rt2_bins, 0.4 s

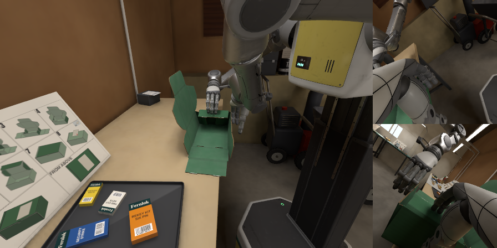R 372 -268 929, 18 45 -88, 33 81 48, 66, tips 11 4 136, 24 85 136, 6 88 135, -11 83 131. L 306 -116 916, -1 0 -100, 34 94 0, 67, tips 12 -9 134, 25 -92 135, 7 -92 135, -10 -93 132. Camera 636 527 1263, -14 -89 -43, -98 17 -4

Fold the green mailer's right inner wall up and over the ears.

0 128 128 128 128 128 128 98 128 129 127 128 127 127 128 128 128 128 128 128 134 125 127 128 128 127 90 128 128 128 128 128 128 128 128 128 127 128 128
